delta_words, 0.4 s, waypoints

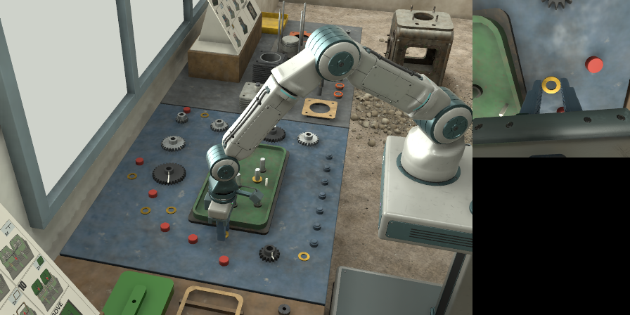R -26 1012 1038, 0 100 0, -24 0 -97, 28. Base. Camera 1039, 0 60 80, 100 -1 0

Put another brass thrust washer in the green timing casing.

R right 15 up 55 away 151 tipaway 0 close 5 B500500500
